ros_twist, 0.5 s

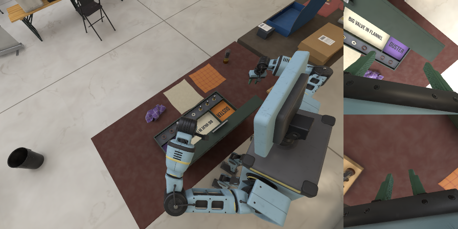R 239 -573 953, 0 0 -100, 84 54 0, 36. L 397 170 1202, 0 0 -100, 0 100 0, 110. Base. Camera 265 395 2036, 31 -34 -89, -84 -54 -9

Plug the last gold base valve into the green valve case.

right_twist: {linear: {x: -0.159, y: -0.158, z: -0.003}, angular: {x: -0.01, y: -0.01, z: -0.50}}
right_gripper: {position: 0.036}
left_twist: {linear: {x: 0.000, y: 0.000, z: 0.000}, angular: {x: 0.00, y: 0.00, z: 0.00}}
left_gripper: {position: 0.110}
cmd_vel: {linear: {x: 0.000, y: 0.000}, angular: {z: 0.000}}
